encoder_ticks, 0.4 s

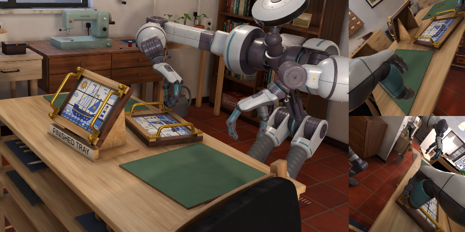R joints -33 102 69 128 120 -56 -48, 538 -237 78, 5 6 -100, 6 100 7, 6, tips 22 40 154, 30 65 154, 5 67 154. L joints 145 71 -103 118 96 -54 3, 678 257 121, 0 0 -100, -71 70 0, 66, tips 21 -15 153, 30 -101 155, 5 -101 154. Torso joints 287. Base. Camera 1996 1105 693, -70 -63 -32, -69 72 8
1671,3204,2839,3500,3418,1416,1505,6,22,40,154,30,65,154,5,67,154,3693,2851,876,3391,3138,1432,2082,66,21,-15,153,30,-101,155,5,-101,154,287,0,0,2048

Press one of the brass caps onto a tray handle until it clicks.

1668,3199,2836,3502,3417,1422,1497,0,21,53,150,30,59,152,6,61,151,3694,2851,876,3391,3137,1432,2082,66,21,-15,153,30,-101,155,6,-100,154,287,0,0,2048
